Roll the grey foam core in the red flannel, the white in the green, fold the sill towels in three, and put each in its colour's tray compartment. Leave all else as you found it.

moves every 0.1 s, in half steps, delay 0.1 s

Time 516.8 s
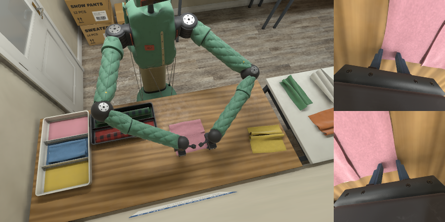C565 R520819317500600500521500402036e409711351 L572818328499600499478500597036e637737434

R498504501 L498504501
R498502501 L498502501
R499504503500500500497 L498504501
R499504503500500500496
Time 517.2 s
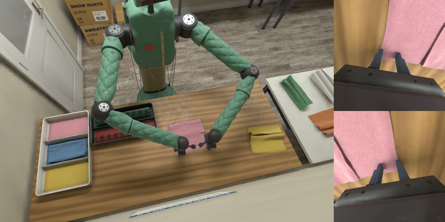C565 R520820317500600500521500402036e409711351 L571819328499600499478500597036e636738434

hold
R498504501499500498503 L498504501
hold
hold
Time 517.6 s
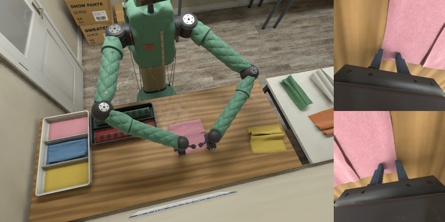C565 R520820317500600500521500402033e409712351 L571819328499600500478500597036e636738434

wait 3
R498504501500500500495 L499504503499500498495
hold
L498502501
R497502504500500500495 L498502501500500500495
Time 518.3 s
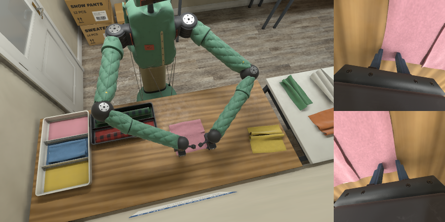C565 R520820317500600500521500402031e409712351 L571819328500600499478501597031e636738434

hold
R496502502498500501495 L499502503500500500495
hold
R498504501500500500495 L499502503500500500495
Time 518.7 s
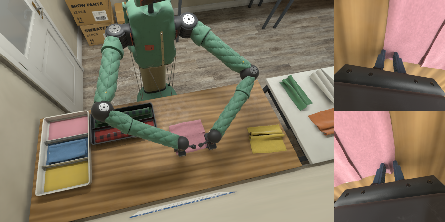C565 R520820317500600500521500402022e409712351 L571819328500600499478500597022e636738434

hold
R496502502500500500495 L499504503500500500495
hold
R496504502499500498496 L499504503500500500496
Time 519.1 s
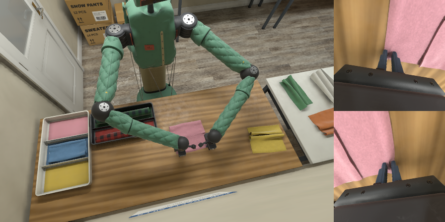C565 R520820317500600500521500402013e409712351 L571819328500600499478500597014e636738434

hold
R496504502500500500497 L499502503500500500497
hold
L499504503499500498497
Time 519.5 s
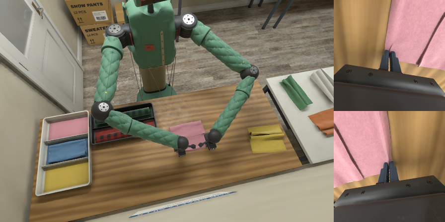C565 R520820317500600500522500402004e409712351 L571819328499600499478501597006e636738434

R496502502
R496502502498500501497
hold
R496504502500500500500
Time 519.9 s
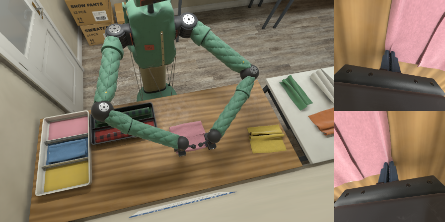C565 R520820317500600500521500402004e409712351 L571819328500600499478501597004e636738434

R496504502500500500505 L499504503500498500505
hold
hold
hold
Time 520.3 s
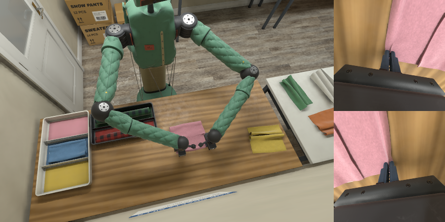C565 R520820317500600499521499402004e409712351 L571819328500600499477501597004e636738434

hold
R497498504 L498498505
R497490508497500499500 L497490508497500499500
R495478513493500499500 L495478513495500498500
R493464519490500498500 L495466518492502497500
R490454522490498498500 L495454522489502496500
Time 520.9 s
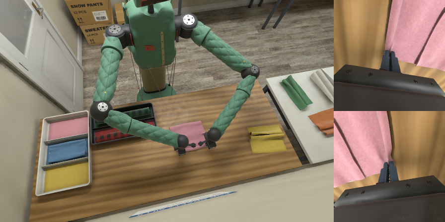C565 R520818319501600496521496402004e408710351 L571817330500600496477504597004e638738436

R489452525490498498500 L494450525488500497500
R490452527488500497500 L495450527488500497500
R489458529488500497500 L494456529488500497500
R489462534486500498500 L494464534487500495500
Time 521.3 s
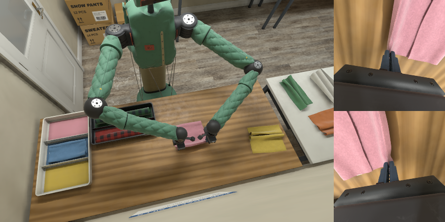C565 R518808324503599488522488403004e403703352 L570808335502599488478513597004e642734441

R488468541486500498500 L489470538485500496500
R488474545483500497500 L490476544484500494500
R487480548483500497500e496482502 L490482549482500495500e519496531
R488488545480500496500e501486502 L490492549482500495500
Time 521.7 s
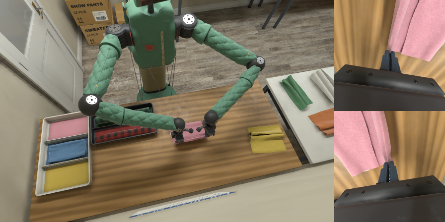C565 R517803332506597477522477405004e399696352 L569802343505597477478524595004e647732449

R487496543480500496500e503494501 L489500547480500496500
R486506546480500496500 L489508547480500496500
R487510543480500496500 L490512544480500494500
R487518543478500495500 L489518543480500494500
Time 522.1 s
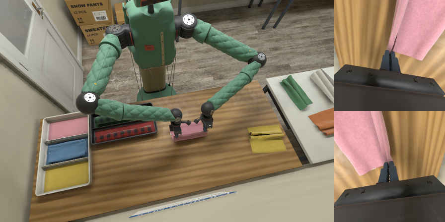C565 R515803341509593464521463409004e397693353 L567803352508593463479537590004e652733457

R488524541476500496500 L488522541478500495500
R490528540478500495500 L489526538478500495500
R491532537479500497500e523534493 L491530537478500495500
R491530528480500496500e524534495 L492530530480500496500
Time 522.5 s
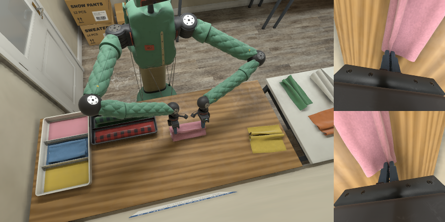C565 R513808349512586450519449416004e398697352 L565808360511586450481552583004e654737465

R493528523483500497500 L494528525484500494500
R492524517488500497500 L494522516487500495500
R494514511490500498500 L496514511
R496506506 L498506505496500500500
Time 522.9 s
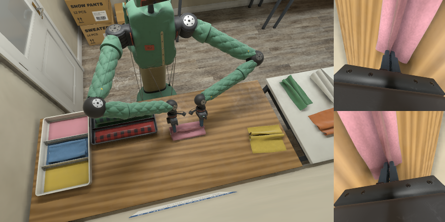C565 R512814353514580441518440422004e402703352 L564814364513579441482561577004e655742469

hold
hold
hold
R497498499500500500538 L498496501499500498539
hold
